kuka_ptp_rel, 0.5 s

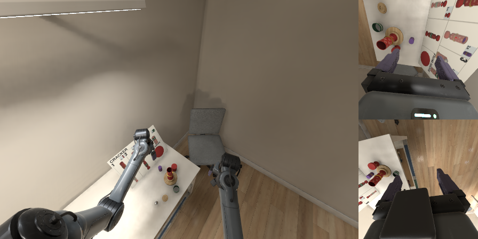R joints 31 -14 -29 71 15 -105 17, 543 21 320, 0 0 -100, 0 -100 0, 94. L joints 5 11 19 99 27 -110 -46, 417 464 283, 0 0 -100, 0 100 0, 94. Torso joints 772. Base. Camera 224 50 1027, 55 43 -71, 62 -78 0

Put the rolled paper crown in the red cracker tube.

R: PTP_REL {A1 0.25, A2 -0.06, A3 0.12, A4 -0.25, A5 -0.04, A6 0.09, A7 -0.05}
L: PTP_REL {A1 0.25, A2 0.02, A3 -0.07, A4 -0.17, A5 -0.01, A6 0.03, A7 0.05}
SET_base({forward 16.7, left 0.0, turn_left 0.10})
